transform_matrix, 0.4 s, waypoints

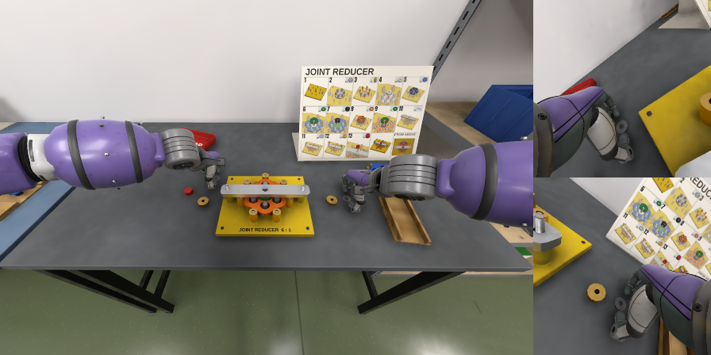R 507 -239 -3, 0 0 -100, 100 0 0, 21, tips 17 22 107, 17 72 107, 6 43 73, -10 40 65. L 591 165 -4, 0 0 -100, -100 1 0, 21, tips 17 -23 107, 17 -74 107, 6 -44 73, -10 -41 65. Base. Head 0 45. Camera 183 0 413, 71 0 -71, 0 -100 0
right matrix: 0.003 1.000 -0.003 0.507 1.000 -0.003 -0.001 -0.239 -0.001 -0.003 -1.000 -0.003; gripper: 0.021; thumb: 0.017 0.022 0.107; index: 0.017 0.072 0.107; middle: 0.006 0.043 0.073; ring: -0.010 0.040 0.065
left matrix: -0.007 -1.000 -0.004 0.591 -1.000 0.007 -0.004 0.165 0.004 0.004 -1.000 -0.004; gripper: 0.021; thumb: 0.017 -0.023 0.107; index: 0.017 -0.074 0.107; middle: 0.006 -0.044 0.073; ring: -0.010 -0.041 0.065
base: 0.000 0.000 0.000
head: -0.001 0.785

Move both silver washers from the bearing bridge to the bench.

right matrix: 0.003 1.000 -0.003 0.507 1.000 -0.003 -0.001 -0.239 -0.001 -0.003 -1.000 -0.001; thumb: 0.017 0.022 0.106; middle: 0.006 0.044 0.074; ring: -0.010 0.040 0.066
left matrix: -0.007 -1.000 -0.004 0.591 -1.000 0.007 -0.004 0.165 0.004 0.004 -1.000 -0.003; gripper: 0.022; thumb: 0.016 -0.022 0.107; index: 0.016 -0.074 0.108; middle: 0.006 -0.044 0.074
head: 0.001 0.784
